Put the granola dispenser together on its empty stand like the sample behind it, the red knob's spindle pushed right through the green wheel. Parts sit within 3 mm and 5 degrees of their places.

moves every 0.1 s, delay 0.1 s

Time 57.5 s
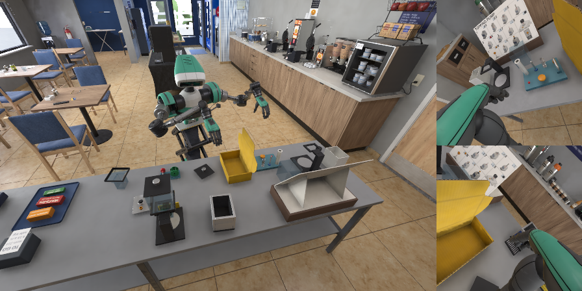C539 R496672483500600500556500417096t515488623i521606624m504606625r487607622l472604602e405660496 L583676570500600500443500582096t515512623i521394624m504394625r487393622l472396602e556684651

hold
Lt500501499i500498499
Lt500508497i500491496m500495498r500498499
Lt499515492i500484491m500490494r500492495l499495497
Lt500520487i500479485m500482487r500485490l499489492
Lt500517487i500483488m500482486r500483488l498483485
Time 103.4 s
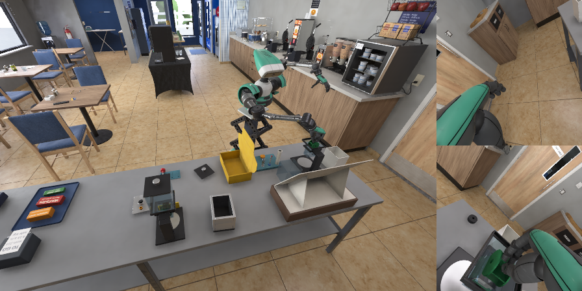C539 R665688498514599492595489530000t515541625i524555626m506554626r490543556l478542550e574660544 L746670682500600500431500573096t515526615i521382616m504381617r488380613l471384593e667631755

R500522499e497507500
R500521500
R500518501
R500515501
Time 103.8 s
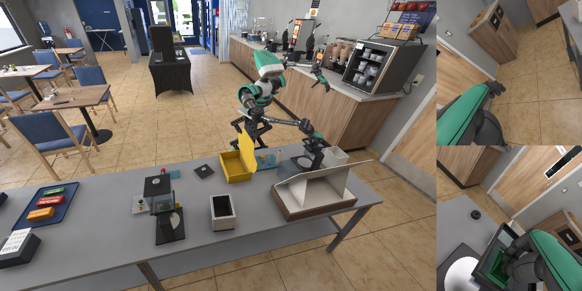C539 R665697497514599492595489530000t515541625i524555626m506554625r490543556l478542550e573663544 L746670682500600500431500573096t515526615i521382616m504381617r488380613l471384593e667631755

R501510500
R501507500
R500504500
R500502500
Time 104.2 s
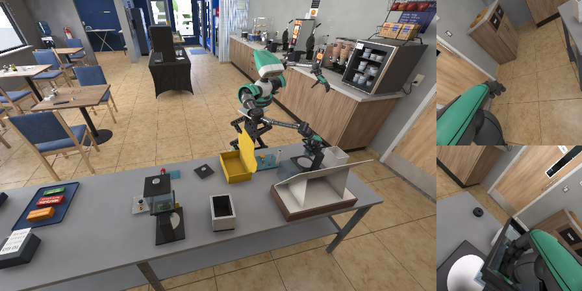C539 R665703498514599492595489530000t515541625i524555626m506554625r490543556l478542550e573665544 L746670682500600500431500573096t515526615i521382616m504381617r488380613l471384593e667631755

hold
R500501500
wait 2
Rt500504499i500498499m500498499
Rt501500500i500500501m500499500
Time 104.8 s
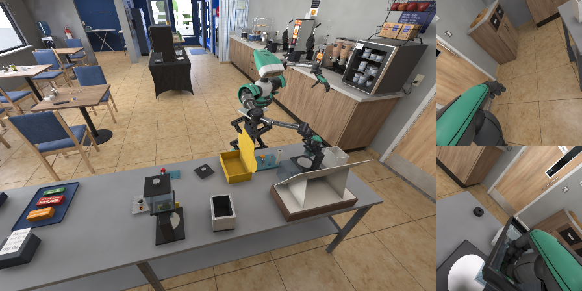C539 R665703498514599492595489530000t515541625i524555626m506554625r490543556l478542550e573666544 L746670683500600500431500573096t515526615i521382616m504381617r488380613l471384593e667631755

Rt500499500i500501500m500501500
Rt500498500i500502500m500502500
Rt500498500i500503499m500503500
Rt500497500i500503500m500504500
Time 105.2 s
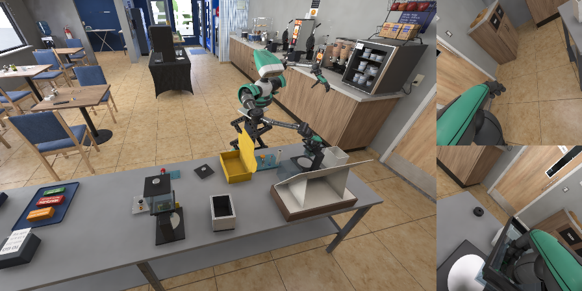C539 R665703498514599492595489530001t515539625i524556626m506554625r490543556l478542550e573666544 L746670683500600500431500573096t515526615i521382616m504381617r488380613l471384593e667631755

Ri500501500m500505501
Rt500496500m500506501
Rt500495500m500507501
Rt499494501m500508502
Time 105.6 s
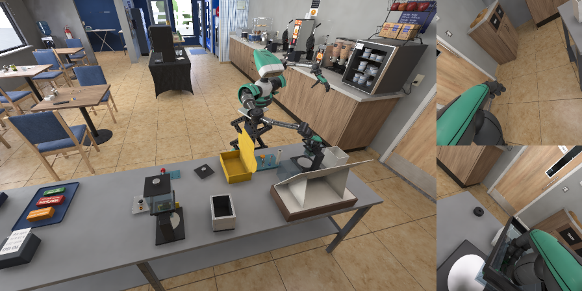C539 R665703498514599492595489530001t515540624i524558626m506554624r490543556l478542550e573666544 L746670683500600500431500573096t515526615i521382616m504381617r488380613l471384593e667631755

R500495500t499493501m500509503
R500485500t499492501m500510503
R501474500t500492501m500509503
R501467501t500497501
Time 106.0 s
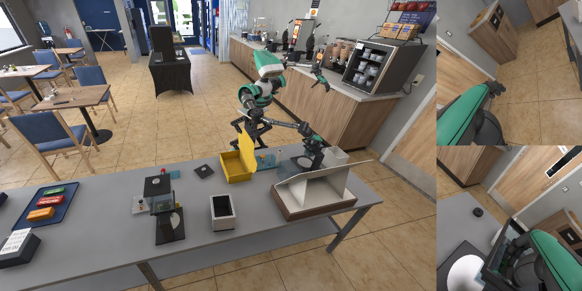C539 R665701497514599492595489530008t514536624i524558626m506559625r490543556l478542550e573665544 L746670682500600500431500573096t515526615i521382616m504381617r488380613l471384593e667631755

R500464501t501502500m500496500r500500503l500499501
R500464500m500494499r500500504l501498505
R497465504498498499500t500496500i500507500m500502499r500496505l500498504e497484499
R492466512495495497500t500489500i500512500m500510499r500498505l501499506e480488498
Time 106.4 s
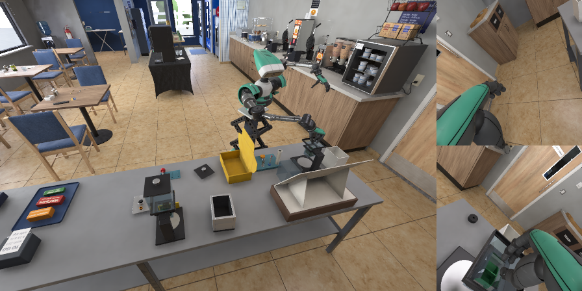C539 R665687498514599492595489530009t515534625i524558626m506560626r490543558l478541552e575659544 L746670683500600500431500573096t515526615i521382616m504381617r488380613l471384593e667631755

R484466523491492495500t500484500i500516500m501516500r500500503
R476463534487489492500t500485500i500515500m501514500r500501503l501499504
R470462542484486490500i500509500r500500502l500500502
R467460545482484489500r500499502
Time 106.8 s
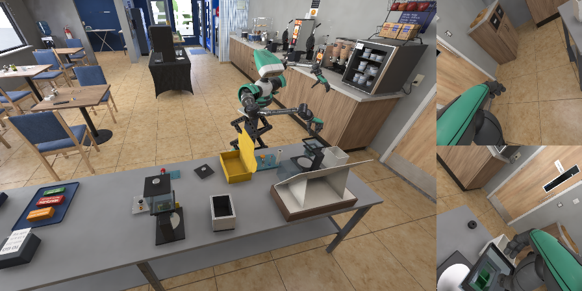C539 R660673506522596482590487541040t515520625i524574626m506574626r490541564l479539558e562656543 L746670682500600500431500573096t515526615i521382616m504381617r488380613l471384593e667631755

R467462548482483489500l500500501
R467466551482483489500e451496512
R468473554482483489500r500500501e451496516
R467479556482483489500e449497521
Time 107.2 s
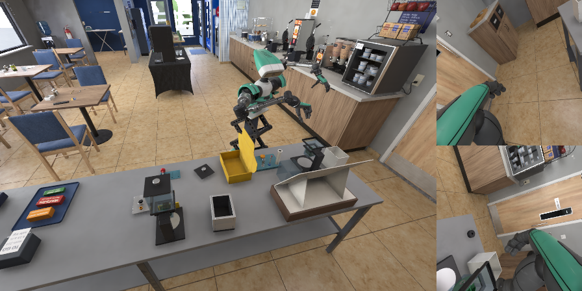C539 R647657524542584465577488563048t515515625i524578626m507578626r490540565l478539560e540656546 L746670682500600500431500573096t515526615i521382616m504381617r488380613l471384593e667631755

R470486555483484490500e454497523
R475491551485486491500e459496524
R482496542488488492500e468495523
R487499530492491495500
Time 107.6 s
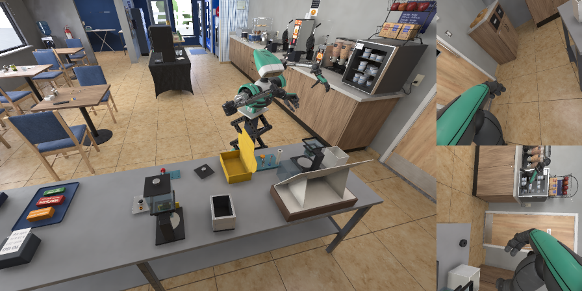C539 R636650546562566457560496580048t515515625i524578626m507578626r490540566l478539560e521655555 L746670683500600500431500573096t515526615i521382616m504381617r488380613l471384593e667631755

R493500518495495497500
R497500508
hold
R500500499501499500500
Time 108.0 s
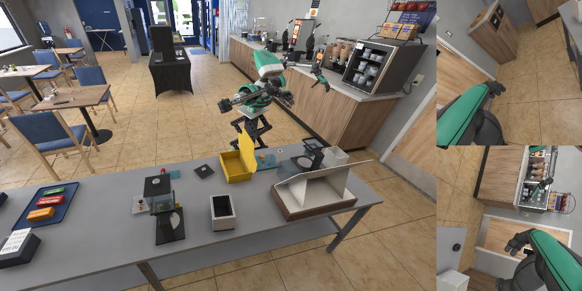C539 R633649555568559456553500584048t515515625i524578626m507578626r490540566l478539560e514653561 L746670683500600500431500573096t515526615i521382616m504381617r488380613l471384593e667631755

hold
hold
hold
B500499499
B499496497
